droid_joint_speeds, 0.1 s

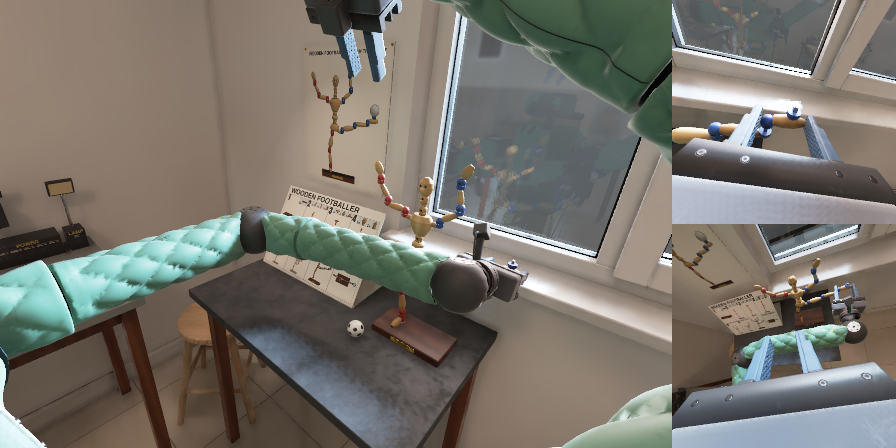R joints 128 37 -71 106 -82 97 -110, 624 -74 647, 61 19 -77, 12 -98 -15, 32. L joints 91 5 -84 93 14 -85 83, 886 -253 284, 97 -6 -23, -7 -100 -1, 58. Torso joints 470. Camera 216 -413 630, 66 63 -39, 70 -72 2

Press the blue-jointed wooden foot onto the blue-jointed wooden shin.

[0.00, 0.00, 0.00, 0.00, 0.00, 0.00, 0.00, 0.71, 0.00, 0.00, 0.00, 0.00, 0.00, 0.00, 0.00, 0.56, 0.000]
